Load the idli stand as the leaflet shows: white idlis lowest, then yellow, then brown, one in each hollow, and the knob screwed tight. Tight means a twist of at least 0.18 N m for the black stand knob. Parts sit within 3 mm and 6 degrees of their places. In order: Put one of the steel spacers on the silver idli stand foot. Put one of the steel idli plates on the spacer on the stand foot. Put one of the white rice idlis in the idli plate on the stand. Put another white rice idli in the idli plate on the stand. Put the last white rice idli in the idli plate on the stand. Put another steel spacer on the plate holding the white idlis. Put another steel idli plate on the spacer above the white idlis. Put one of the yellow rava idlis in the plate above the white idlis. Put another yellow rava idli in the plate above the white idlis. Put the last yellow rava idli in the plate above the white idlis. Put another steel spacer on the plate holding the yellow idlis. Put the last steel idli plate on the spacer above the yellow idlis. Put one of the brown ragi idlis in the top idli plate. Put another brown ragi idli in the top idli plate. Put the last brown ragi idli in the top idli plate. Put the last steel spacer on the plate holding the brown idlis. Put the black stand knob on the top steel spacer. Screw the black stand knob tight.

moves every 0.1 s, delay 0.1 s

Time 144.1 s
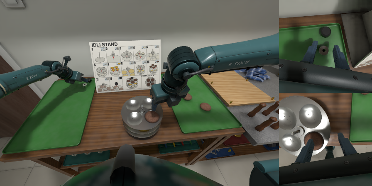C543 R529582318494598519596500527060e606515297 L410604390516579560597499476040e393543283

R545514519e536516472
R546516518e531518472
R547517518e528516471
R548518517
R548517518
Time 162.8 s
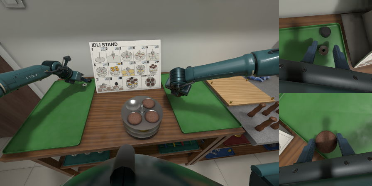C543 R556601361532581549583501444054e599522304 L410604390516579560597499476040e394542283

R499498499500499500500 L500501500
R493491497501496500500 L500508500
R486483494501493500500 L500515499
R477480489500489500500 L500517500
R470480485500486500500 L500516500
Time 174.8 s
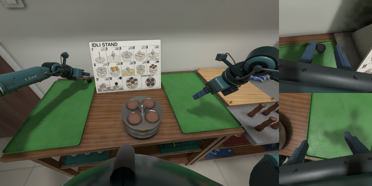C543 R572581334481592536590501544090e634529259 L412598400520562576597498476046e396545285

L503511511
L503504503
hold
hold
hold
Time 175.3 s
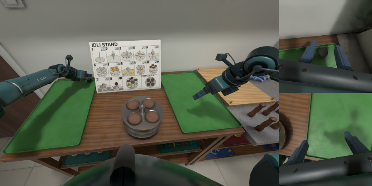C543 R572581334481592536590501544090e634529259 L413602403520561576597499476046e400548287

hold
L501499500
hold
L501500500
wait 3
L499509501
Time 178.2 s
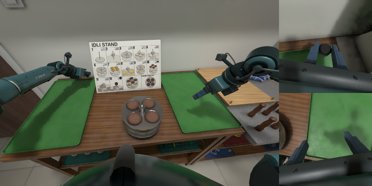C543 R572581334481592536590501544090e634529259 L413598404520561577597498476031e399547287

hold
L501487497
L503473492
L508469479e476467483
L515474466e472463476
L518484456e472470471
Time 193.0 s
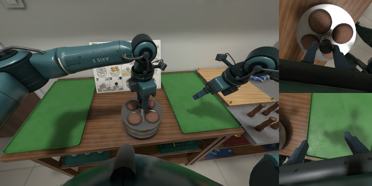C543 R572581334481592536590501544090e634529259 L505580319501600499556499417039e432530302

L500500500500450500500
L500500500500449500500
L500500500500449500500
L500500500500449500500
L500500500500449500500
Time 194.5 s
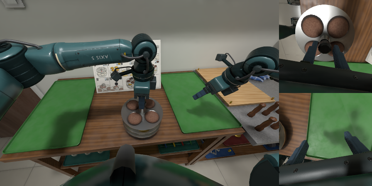C543 R572581334481592536590501544090e634529259 L504580319499600502504499600039e431527302

L500500500500500500479
hold
hold
hold
hold
hold
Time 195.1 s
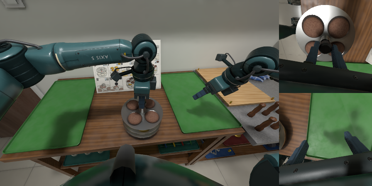C543 R572581334481592536590501544090e634529259 L504580319499600501504499600031e431527302

L501500502500512500500
L501500502500532500500
L500501502500546500500
L500501501500551500500
L500501501500552500500
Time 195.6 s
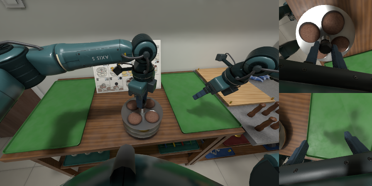C543 R572581334481592536590501544090e634530259 L504580319500600501561499580031e432528302

L500501501500552500500
L500501500500551500500
L500501500500551500500
L499501500500551500500
L499501500500551500500
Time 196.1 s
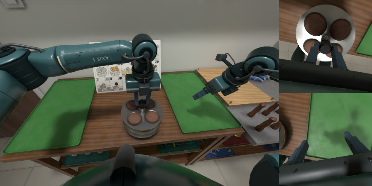C543 R572581334481592536590501544090e634529259 L505580319501600501600499494031e432529302

L499501500500551500500
L499501500500551500500
L498501500500551500500
L498501500500551500500
L498501501500551500500
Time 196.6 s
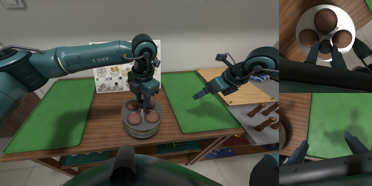C543 R572581334481592536590501544090e634529259 L505580319502600500551499414031e431531302

L498501501500551500500
L498501501500551500500
L499501501500551500500
L499502501500551500500
L499502502500551500500
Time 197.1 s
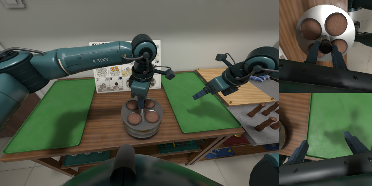C543 R572581334481592536590501544090e634530259 L505580318501600498465499406031e432531302

L499502502500551500500
L499502502500550500500
L499502502500550500500
L499502502500551500500
L499501502501551500500
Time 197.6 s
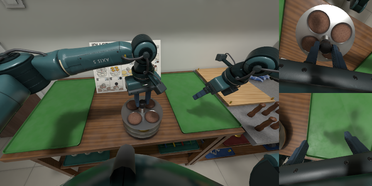C543 R572581334481592536590501544090e634530259 L505580318499600499401499486031e432532302

L499501502501551500500
L499501502500551500500
L500501502500551500500
L500501502500551500500
L500501502500551500500
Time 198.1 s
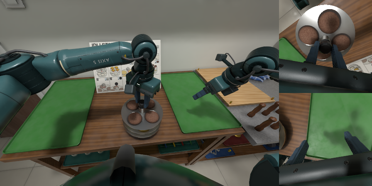C543 R572581334481592536590501544090e634530259 L504580319498600500426499567031e432533302

L500501502500539500500
L500501502500518500500
hold
hold
L500501502500500500514
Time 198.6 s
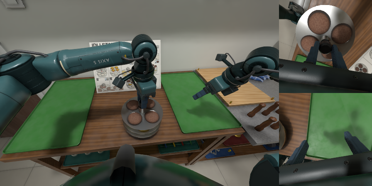C543 R572581334481592536590501544090e634530259 L504580319498600501463499593031e432533302

L500501502500500500508
hold
hold
L500500499500496500500
L500500500500478500500
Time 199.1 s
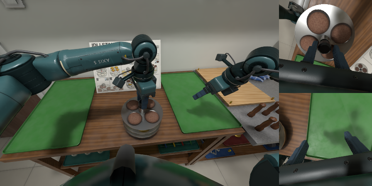C543 R572581334481592536590501544090e634529259 L504580319498600501462499592039e432533302

L500500500500459500500
L500499500500450500500
L500499500500449500500
L500500500500449500500
L500500500500449500500
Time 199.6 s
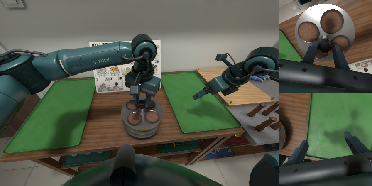C543 R572581334481592536590501544090e634529259 L504580319498600499404499528039e432533302

L500500500500449500500
L501500501500449500500
L501500501500449500500
L500500500501449500500
L500500499501449500500
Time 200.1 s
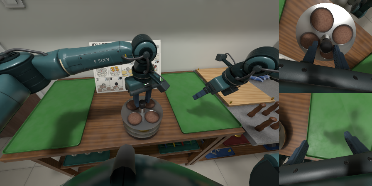C543 R572581334481592536590501544090e634529259 L505580319499600499423499436039e432532302

L500500500500449500500
L500500500500449500500
L500500500500449500500
L499500499500449500500
L499500500500449500500
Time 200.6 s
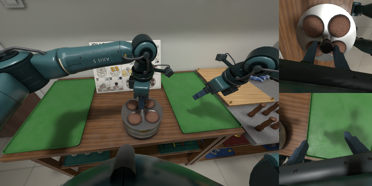C543 R572581334481592536590501544090e634529259 L505580319501600499510499401039e432531302

L500500500500449500500
L500500500500449500500
L500500500500449500500
L500500500500449500500
L500500499500449500500
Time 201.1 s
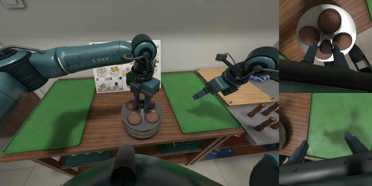C543 R572581334481592536590501544090e634529259 L505580319501600500583499445039e432530302

L500500499500449500500
L500500500500449500500
L500500500500449500500
L500500500500449500500
L500500500500449500500
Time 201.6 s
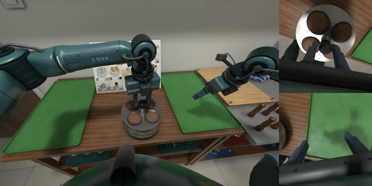C543 R572581334481592536590501544090e634529259 L504580319501600501588498547039e431529302

L500500501500449500500
L500500501500449500500
L500500500500449500500
L500500500500453500500
L500500500500471500500
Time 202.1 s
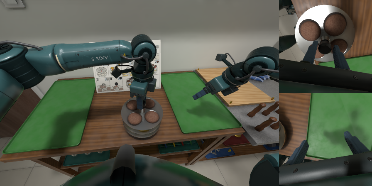C543 R572581334481592536590501544090e634529259 L504580319500600502513498599039e431527302

hold
hold
L500500500499500500479
hold
hold
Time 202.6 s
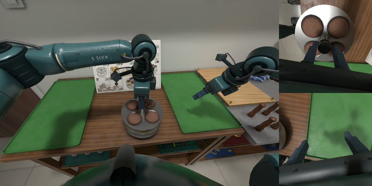C543 R572581334481592536590501544090e634529259 L504580319499600501503499600034e431527302

L500500501501500500500
L500500501501504500500
L500500501501522500500
L500501501501541500500
L500501501501549500500
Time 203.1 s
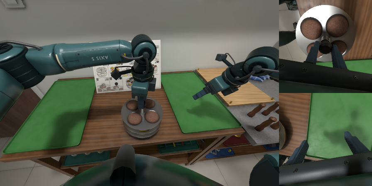C543 R572581334481592536590501544090e634530259 L504580319500600501535499593031e431528302

L500501501501551500500
L500501501501551500500
L500501501500551500500
L500501500500551499500
L499501500500551499500
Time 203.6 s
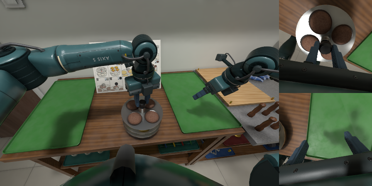C543 R572581334481592536590501544090e634529259 L505580319500600501595499533031e432529302

L499501500500551499500
L499501500500551499500
L499501500500551500500
L499501500500551500500
L498501500500551500500
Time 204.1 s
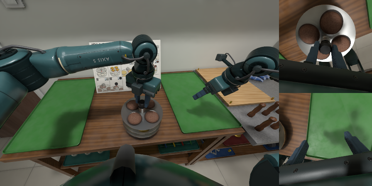C543 R572581334481592536590501544090e634529259 L505580319501600500574499432031e432530302

L498501500500551500500
L498501500500551500500
L498501500500551500500
L498501501500551500500
L498501501500551500500
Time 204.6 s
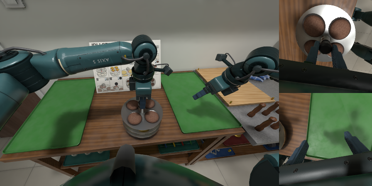C543 R572581334481592536590501544090e634529259 L505580319501600499485499401031e432531302

L498501501500551501500
L498501502500551501500
L498501502500551500500
L498501502500550500500
L498501502500550500500
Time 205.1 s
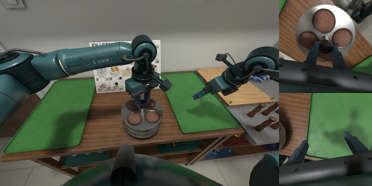C543 R572581334481592536590501544090e634530259 L505580318500600498410499457031e432532302

L499501503500551500500
L499501503500551500500
L499501503501550500500
L499501503501551500500
L499501503501551500500
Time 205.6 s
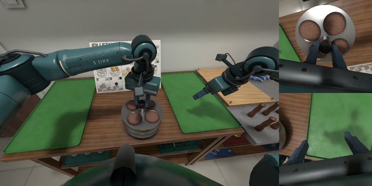C543 R572581334481592536590501544090e634530259 L504580318499600499414499551031e432533302

L500501503501551500500
L500501503501547500500
L500501503501529500500
hold
L500501502500501500500
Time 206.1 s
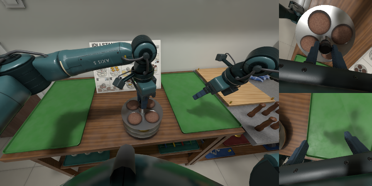C543 R572581334481592536590501544090e634530259 L504581319499600500463499593031e432533302

hold
hold
L500501502500499500515
L500501502500499500508
hold
hold
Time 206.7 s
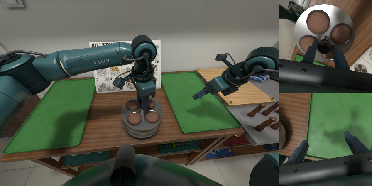C543 R572581334481592536590501544090e634529259 L504581319498600501463499593039e432533302

L501500500500497500500
L501500500500479500500
L500499500500459500500
L499499500501450500500
L500499500501449500500
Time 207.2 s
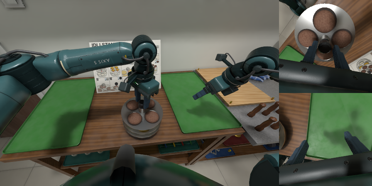C543 R572581334481592536590501544090e634529259 L504581319498600500421498562039e432533302

L500500500500449500500
L500500500500449499500
L500500500500449499500
L500500500500449500500
L500500500500449500500
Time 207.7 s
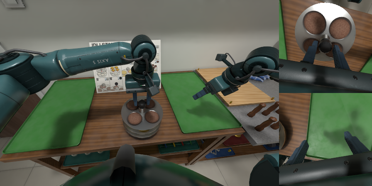C543 R572581334481592536590501544090e634529259 L504581319499600499405499469039e432532302

L500500499500449500500
L500500499500449500500
L500500500500449500500
L501500500500449500500
L500500500500449500500
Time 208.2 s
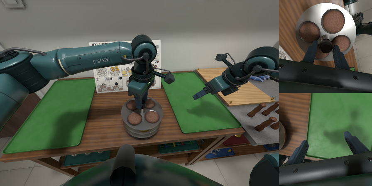C543 R572581334481592536590501544090e634529259 L505580319500600499472499404039e432531302

L500500500500449500500
L500500501500449500500
L500500500500449500500
L500500500500449500500
L500500500500449500500
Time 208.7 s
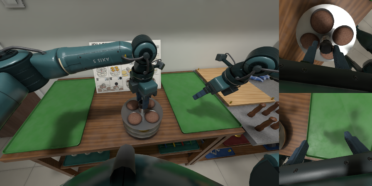C543 R572581334481592536590501544090e634529259 L505580319501600499564499423039e432531302

L500500500500449500500
L500500500500449500500
L500500500500449500500
L500500500500449500500
L500500500500449500500
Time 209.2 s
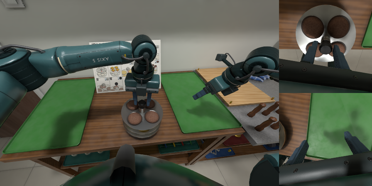C543 R572581334481592536590501544090e634529259 L505580319501600501599499510039e431530302

L500500500500449500500
L500500500500449500500
L500500500500449501500
L500500500500449501500
L500500500500449500500
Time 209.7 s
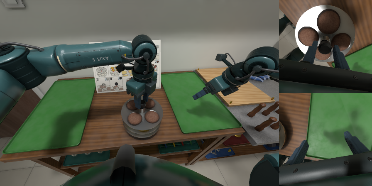C543 R572581334481592536590501544090e634529259 L504581319500600501555499583039e432528302

L499499500500453500500
L499499500500471500500
L500500500
hold
L500501500500500500479
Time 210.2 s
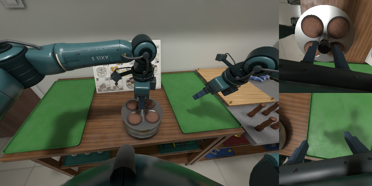C543 R572581334481592536590501544090e634529259 L504580319499600501503499600039e431527302

hold
hold
hold
L500500501500504500500
L500501501500522500500
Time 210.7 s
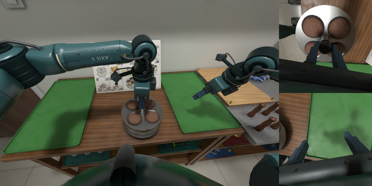C543 R572581334481592536590501544090e634530259 L504580319499600501504499600031e431527302

L500501501500541500500
L500502501500550500500
L500502500500551500500
L500502500500551500500
L500502500500551500500
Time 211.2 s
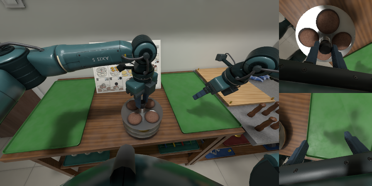C543 R572581334481592536590501544090e634530259 L504580319500600501581499559031e432529302

L500502500500551500500
L499502500500551500500
L499502499500552500500
L499502499500552500500
L499502499500552500500
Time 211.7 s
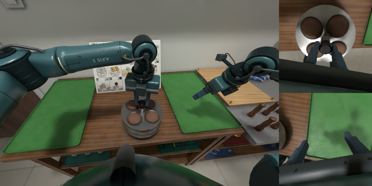C543 R572581334481592536590501544090e634529259 L505580319501600501594499466031e432530302

L498502499500551500500
L498502500499551500500
L498501500499551500500
L498501500500551500500
L498501500500552501500
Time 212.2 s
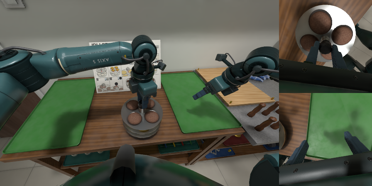C543 R572581334481592536590501544090e634530259 L505581319502600499525499403031e431531302

L498501501500552501500
L498501501500551501500
L498501501500550501500
L498501502500551501500
L498501502500551501500
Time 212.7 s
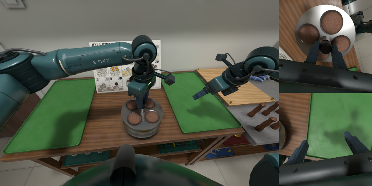C543 R572581334481592536590501544090e634530259 L505581318500600498433499426031e432532302

L498501502500551501500
L498501503500551500500
L499501503500551500500
L499501503501551500500
L499501503501551500500
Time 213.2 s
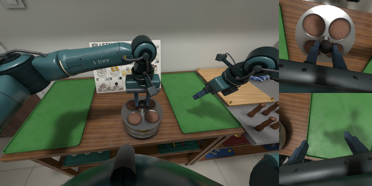C543 R572581334481592536590501544090e634530259 L504581318499600499401499514031e432533302

L499501503501551500500
L500502503501551500500
L500502503501551500500
L500502503501548500500
L501502503501530499500
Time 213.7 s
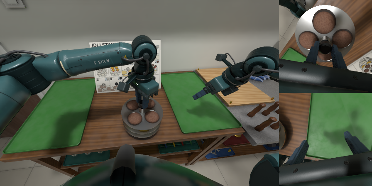C543 R572581334481592536590501544090e634530259 L504581319498600500454499589031e432533302

hold
hold
hold
L501501502501500500514
L501501502501500500508
hold
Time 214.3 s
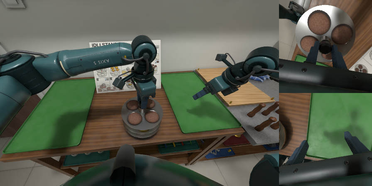C543 R572581334481592536590501544090e634530259 L504581319498600501463499593037e432533302

hold
L500500500500488500500
L500500500500468500500
L500499500500455500500
L500499500500450500500
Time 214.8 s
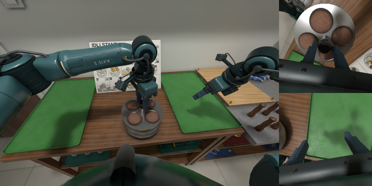C543 R572581334481592536590501544090e634529259 L504581319498600501442499582039e432533302

L500499500500449500500
L500500500500450500500
L500500500500450500500
L500500500500450500500
L500500500500450500500
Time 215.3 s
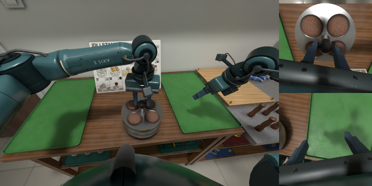C543 R572581334481592536590501544090e634529259 L504581319498600499400498500039e432532302

L499500500500450500500
L499500500501450500500
L500500499501450500500
L501500499500449500500
L500500500500450500500
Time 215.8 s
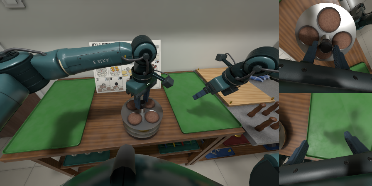C543 R572581334481592536590501544090e634529259 L505581319500600499451499413039e432531302

L500500500500450500500
L500500500500449500500
L500500501500450500500
L500500501500450500500
L500500500500461500500
